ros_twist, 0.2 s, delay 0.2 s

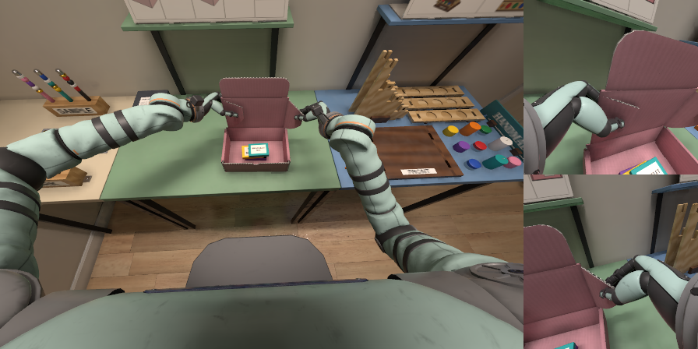R 520 -135 155, 43 66 -61, 84 -54 0, 0, tips 12 31 104, 17 42 105, 2 41 105. L 559 59 144, -1 -83 -55, -100 1 0, 2, tips 13 -22 104, 18 -36 103, 4 -38 103. Base. Camera 127 -4 546, 45 -2 -89, -4 -100 1

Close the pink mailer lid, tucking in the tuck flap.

right_twist: {linear: {x: -0.048, y: 0.054, z: -0.002}, angular: {x: -0.02, y: 0.01, z: 0.03}}
right_gripper: {position: 0.003}
right_thumb: {thumb_x: -0.001, thumb_y: -0.012, thumb_z: -0.003}
right_index: {index_x: -0.001, index_y: 0.010, index_z: -0.002}
right_middle: {middle_x: 0.000, middle_y: 0.014, middle_z: 0.000}
left_twist: {linear: {x: 0.000, y: 0.000, z: 0.000}, angular: {x: 0.00, y: 0.00, z: 0.00}}
left_gripper: {position: 0.000}
left_thumb: {thumb_x: 0.000, thumb_y: 0.000, thumb_z: 0.000}
left_index: {index_x: 0.000, index_y: 0.000, index_z: 0.000}
left_middle: {middle_x: 0.000, middle_y: 0.000, middle_z: 0.000}
cmd_vel: {linear: {x: 0.000, y: 0.000}, angular: {z: 0.00}}
